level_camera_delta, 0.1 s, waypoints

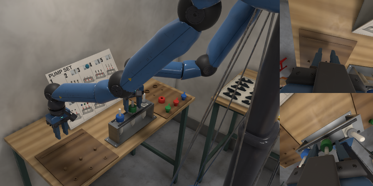R -16 772 1041, 0 100 0, 87 0 49, 58. L -329 823 896, 0 100 0, 66 0 76, 30. Base. Camera 1710, 1 55 83, 100 -2 0

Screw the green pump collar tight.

R500501500500457500500 L500499500500500501500 B500500500
